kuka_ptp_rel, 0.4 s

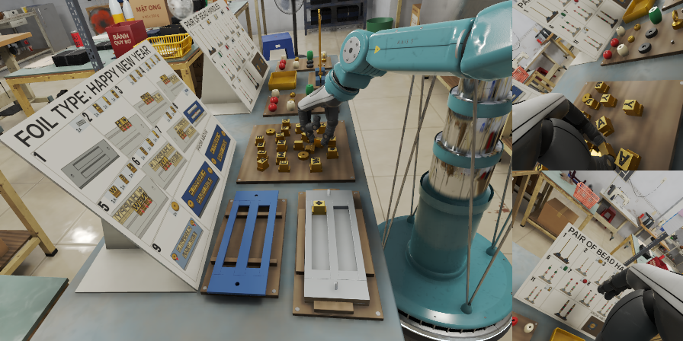R joints 41 8 -35 118 8 -114 38, 464 -89 320, 0 0 -100, 100 0 0, 96, tips 15 -12 123, 21 106 124, 4 106 125. L joints -7 41 -36 112 4 -46 37, 323 213 23, 0 0 -100, -96 28 0, 6, tips 15 -32 124, 16 -61 125, 6 -44 65. Torso joints 427. Base. Camera 170 821 379, 38 -73 -56, -92 -38 -13

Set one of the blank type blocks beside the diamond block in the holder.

L: PTP_REL {A1 -0.07, A2 0.57, A3 0.29, A4 1.62, A5 0.45, A6 -1.25, A7 0.05}
L: GRIP(0.0)
